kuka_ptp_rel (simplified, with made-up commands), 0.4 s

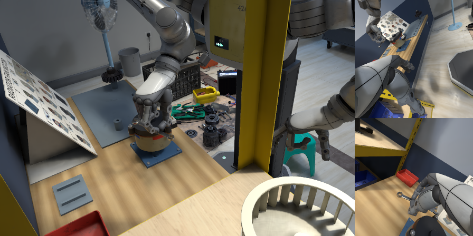R joints 116 27 -98 103 -118 64 -67, 572 118 134, 16 15 -98, 99 3 17, 0, tips 18 43 123, 20 60 124, 7 49 68, -11 47 61. L joints 89 122 -125 130 -53 33 108, 330 369 52, 0 -1 -100, -47 88 0, 104, tips 9 10 133, 26 -112 134, 7 -112 135, -11 -43 71. Torso joints 661. Base. Camera 901 583 553, -53 -63 -56, -72 69 -8

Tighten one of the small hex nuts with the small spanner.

R: PTP_REL {A1 0.52, A2 -0.22, A3 -1.30, A4 0.27, A5 -0.46, A6 0.11, A7 1.67}
L: GRIP(103.1)
